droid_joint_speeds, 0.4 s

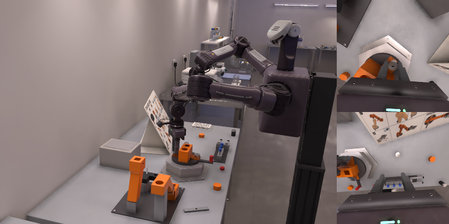R joints 125 23 -118 100 -72 29 -23, 486 -98 1043, 0 0 -100, 10 -99 0, 46. L joints 101 29 -114 93 -71 8 11, 503 134 903, 0 0 -100, 62 -79 0, 26. Torso joints 732. Base. Camera 43 1473 1525, 34 -90 -29, -93 -36 4

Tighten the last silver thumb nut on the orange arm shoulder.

[0.00, 0.00, 0.00, 0.00, 0.00, 0.00, 0.00, 0.58, 0.23, -0.09, -0.33, 0.06, 0.27, 0.17, -1.91, 0.79, 0.000, 0.000, 0.000, 0.000]
